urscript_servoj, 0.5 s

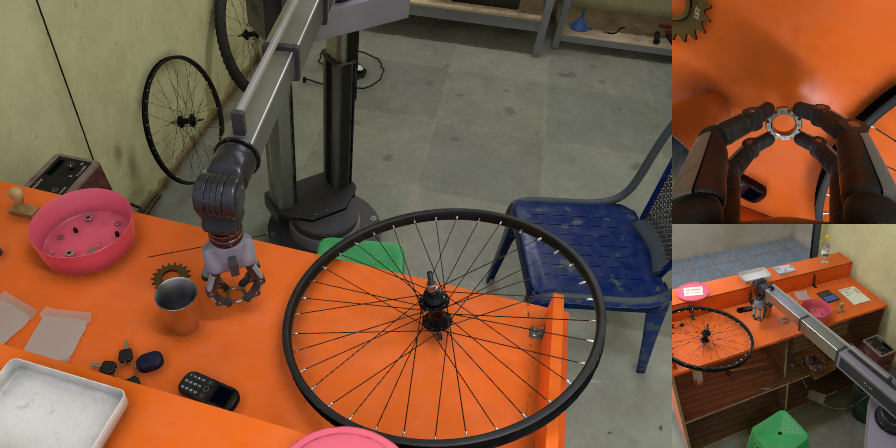R joints 39 263 305 0 -90 -119, 862 -662 58, 0 0 -100, 17 98 0, 17, tips 19 -16 146, 18 17 146, -18 18 146, -18 -19 146. Torso joints 853. Camera 1584 -861 957, -62 36 -70, 49 87 1
servoj([0.6839, 0.263, 0.305, 0.0015, -1.5734, -2.0798])
rq_move(220)
set_thumb([0.019, -0.016, 0.146])
set_index([0.018, 0.017, 0.146])
set_middle([-0.018, 0.018, 0.146])
set_ring([-0.018, -0.019, 0.146])
set_torso([0.853])

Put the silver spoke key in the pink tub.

rq_move(250)
set_thumb([0.019, -0.004, 0.141])
set_index([0.018, -0.001, 0.138])
set_middle([-0.018, -0.001, 0.138])
set_ring([-0.018, 0.001, 0.138])
set_torso([0.911])
